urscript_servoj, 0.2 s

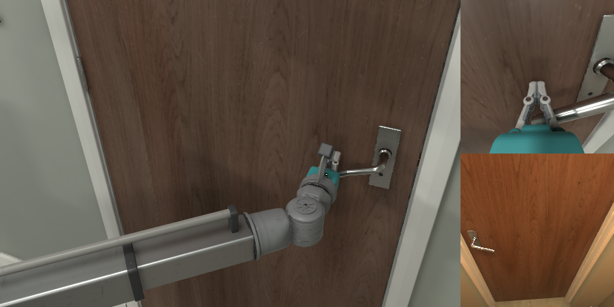R joints -86 203 176 90 -48 90, -33 997 992, -70 72 0, 72 70 0, 0. Torso joints 492. Camera 633 536 1641, -73 26 -63, 36 93 -4
servoj([-1.5085, 0.203, 0.176, 1.5675, -0.8357, 1.5692])
rq_move(255)
set_torso([0.492])

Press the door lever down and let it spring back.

servoj([-1.5131, 0.205, 0.178, 1.5704, -0.8335, 1.5678])
